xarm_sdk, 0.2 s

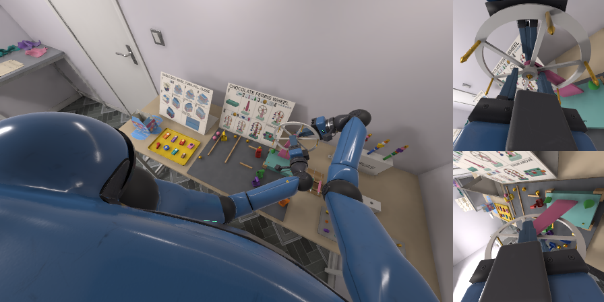R 678 -82 247, -5 71 -71, -1 -71 -71, 0. L 626 -70 240, 94 28 -17, -1 -50 -86, 42. Base. Camera 94 30 823, 49 24 -84, 44 -90 0
right.set_servo_cartesian([678.1, -82.0, 247.2, -134.9, 2.4, 1.6])
right.set_gripper_position(0)
left.set_servo_cartesian([626.3, -70.0, 239.7, -101.2, -28.3, -67.9])
left.set_gripper_position(384)
base.move(0.0, 0.0, 0.0)

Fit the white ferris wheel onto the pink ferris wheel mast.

right.set_servo_cartesian([677.9, -81.9, 247.4, -134.9, 2.4, 1.7])
left.set_servo_cartesian([625.2, -70.0, 239.3, -101.2, -28.2, -67.9])
left.set_gripper_position(404)
base.move(0.1, 0.0, 0.0)
